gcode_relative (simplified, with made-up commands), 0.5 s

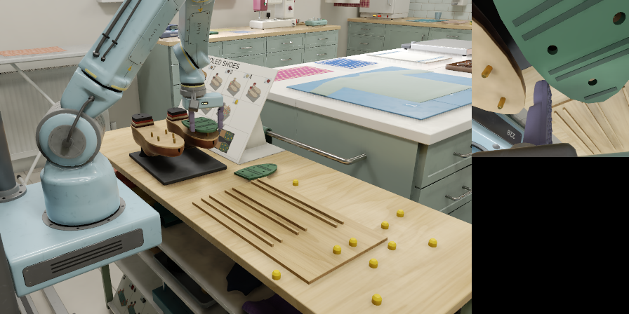R 415 132 900, 0 2 -100, 95 -30 -1, 67. Base. Camera -160 -842 1258, 55 75 -37, 80 -59 -1

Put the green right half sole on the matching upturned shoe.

G91 G1 X0.0 Y-0.7 Z-15.1 A0.3 B-0.3 C-0.4 S57.5
